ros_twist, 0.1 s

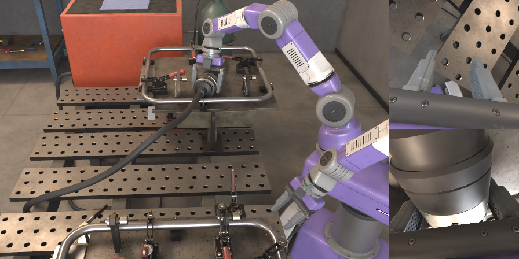R 99 -653 215, 31 11 -94, -42 91 -3, 89. L 369 -128 102, 34 -37 -86, -34 -91 25, 52. Camera 1073 171 916, -60 -55 -58, -67 74 0

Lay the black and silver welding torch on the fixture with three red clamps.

right_twist: {linear: {x: 0.003, y: -0.010, z: -0.006}, angular: {x: 0.00, y: 0.01, z: -0.38}}
right_gripper: {position: 0.079}
left_twist: {linear: {x: 0.000, y: 0.000, z: 0.000}, angular: {x: 0.00, y: 0.00, z: 0.00}}
left_gripper: {position: 0.052}
